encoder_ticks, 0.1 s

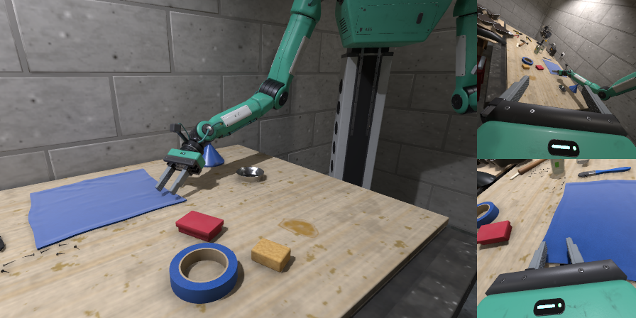R joints 0 19 30 66 -130 24 -39, 541 -659 32, 79 -29 -54, -35 -94 -1, 40. L joints -4 12 1 111 94 -75 133, 473 116 307, 23 -97 -7, -88 -24 40, 110. Torso joints 637. Camera 1143 -364 323, -94 -15 -31, -15 99 -1
2050,2262,2389,2803,567,2321,1607,40,2004,2186,2062,3311,3115,1193,3556,110,637

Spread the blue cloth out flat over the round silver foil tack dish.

2049,2261,2388,2800,569,2319,1605,40,2004,2186,2062,3311,3115,1193,3556,110,637
